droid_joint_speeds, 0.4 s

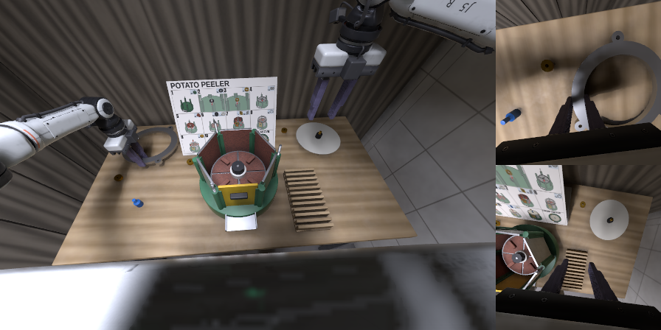R joints 102 42 -92 86 -82 96 -136, 515 -234 293, 0 0 -100, 2 -100 0, 50. L joints 73 40 -95 45 92 -71 97, 569 417 35, -1 0 -100, 100 2 -1, 28. Torso joints 406. Base. Head -3 56. Camera 142 -3 602, 56 -3 -83, -5 -100 0

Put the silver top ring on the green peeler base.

[0.00, 0.00, 0.00, 0.00, 0.00, 0.00, 0.00, 0.61, 0.06, 0.07, 0.01, 0.13, -0.02, -0.05, 0.06, 1.00, 0.000, 0.000, 0.000, 0.000, 0.00, 0.00]
